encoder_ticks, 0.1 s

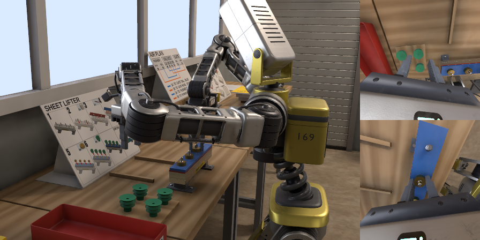R joints 131 33 -124 134 -70 61 156, 289 -116 101, 0 0 -100, -94 -35 1, 28. L joints 97 39 -79 102 99 -104 -139, 429 149 181, 0 0 -100, -41 -91 0, 43. Torso joints 378. Base. Camera -4 1193 526, 25 -94 -24, -96 -27 2
3535,2420,634,3575,1253,2748,3819,28,3157,2487,1146,3205,3175,867,464,43,378,0,0,2048

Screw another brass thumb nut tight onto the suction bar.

3533,2419,635,3573,1254,2748,3813,43,3157,2487,1146,3204,3175,867,463,43,378,0,0,2048
